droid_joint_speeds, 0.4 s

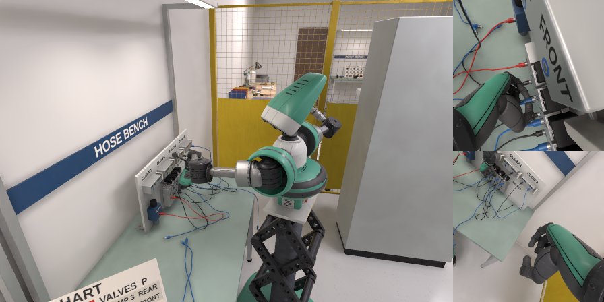R joints 99 116 -65 111 115 -86 -24, 288 -482 384, 0 0 -100, 91 42 0, 11, tips 17 29 107, 18 65 108, 7 44 74, -10 41 66, -22 39 59. L joints 85 15 -98 67 -114 83 5, 612 70 104, 58 -24 -78, 36 -79 51, 1, tips 17 -35 106, 19 -56 108, 7 -45 62, -10 -44 56, -22 -42 51. Torso joints 339. Base. Camera -275 1049 886, 46 -79 -40, -87 -50 -1

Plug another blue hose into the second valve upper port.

[0.00, -0.01, 0.00, 0.00, 0.00, 0.00, 0.00, 0.89, 0.000, 0.000, 0.000, 0.000, 0.000, 0.000, 0.000, 0.000, 0.000, 0.000, 0.000, 0.000, 0.000, 0.000, 0.000, 0.00, -0.04, 0.01, -0.11, 0.01, -0.03, -0.07, 1.00, 0.000, 0.000, 0.000, 0.000, 0.000, 0.000, 0.000, 0.000, 0.000, 0.000, 0.000, 0.000, 0.000, 0.000, 0.000, 0.000, 0.000, 0.000, 0.000]
